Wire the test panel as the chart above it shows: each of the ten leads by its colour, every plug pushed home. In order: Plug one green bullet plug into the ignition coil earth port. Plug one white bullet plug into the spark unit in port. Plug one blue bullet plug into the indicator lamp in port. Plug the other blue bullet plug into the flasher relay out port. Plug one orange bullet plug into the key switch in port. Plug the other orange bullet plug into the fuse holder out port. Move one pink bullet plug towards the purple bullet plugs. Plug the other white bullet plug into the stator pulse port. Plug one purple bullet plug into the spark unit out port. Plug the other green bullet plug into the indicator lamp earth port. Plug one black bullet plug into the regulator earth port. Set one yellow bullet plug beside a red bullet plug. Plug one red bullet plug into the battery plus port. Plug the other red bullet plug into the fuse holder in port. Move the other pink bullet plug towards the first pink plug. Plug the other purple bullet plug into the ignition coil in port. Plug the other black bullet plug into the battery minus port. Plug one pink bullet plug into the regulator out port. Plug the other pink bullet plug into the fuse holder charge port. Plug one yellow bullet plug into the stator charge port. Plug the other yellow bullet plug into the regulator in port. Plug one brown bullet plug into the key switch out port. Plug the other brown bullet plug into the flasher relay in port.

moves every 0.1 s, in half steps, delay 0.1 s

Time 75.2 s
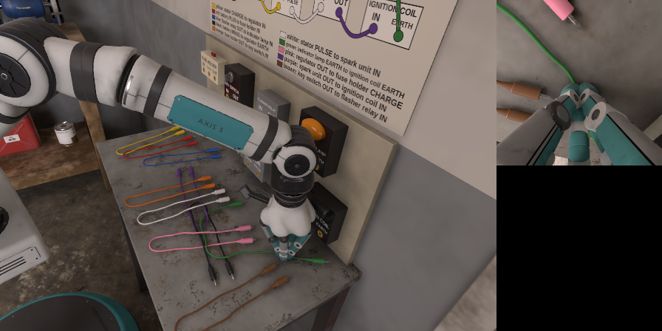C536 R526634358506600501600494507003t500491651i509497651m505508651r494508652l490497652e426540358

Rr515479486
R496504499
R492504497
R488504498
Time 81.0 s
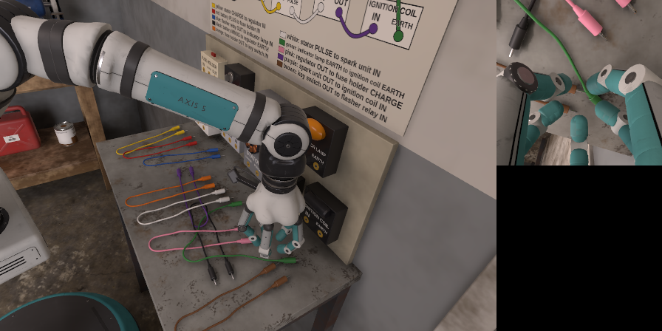C536 R518624354500600500600500501033t500475646i523492645m514519645r486520645l477493645e420534357

R521526495502484501500t500500501i501500501m501501501r499501501l499500501
R512528496500490500500
R503526499r498503502
R498518499
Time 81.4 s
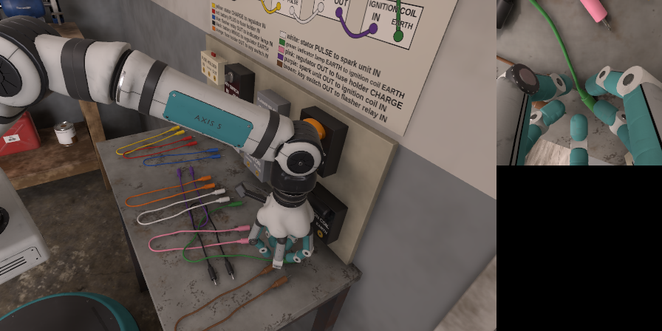C536 R523630353499600500599501512033t500475646i523493646m514519646r485520646l478493646e425539356

R496512501m500501500l499500500
R496506501
hold
hold
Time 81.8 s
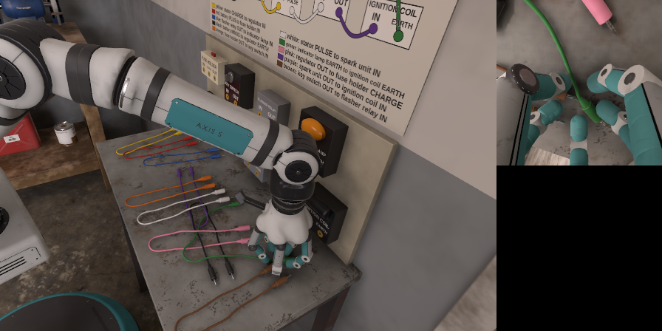C536 R523634353500600500599500512036t500474647i525492646m515521647r485521647l476492647e426539356

hold
R498500499
R498502499
R498504499
R498504499
R498502499
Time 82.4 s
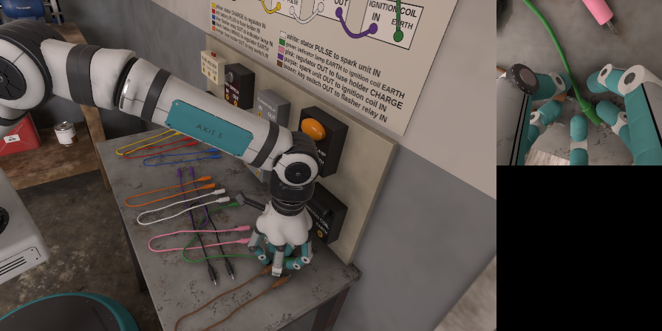C536 R523635353500600500599500512036t500474647i525492646m515521647r485521647l476492647e426540356

R498502499
R498502499
R498502499
R498498499
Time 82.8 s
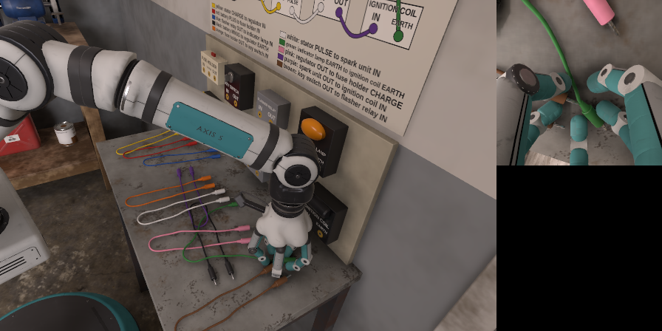C536 R523635353500600500599500512036t500474647i525492646m515521647r485521647l476492647e426540356

hold
hold
Rt500499499
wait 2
Rt500504500i497501500m498497500r502497500l503501500
Rt500504501i496501500m497496500r503496500l505501500
Ri495501500m497496500r503496500l505502500
Rt500504500i495501500m497496500r503496500l504501500
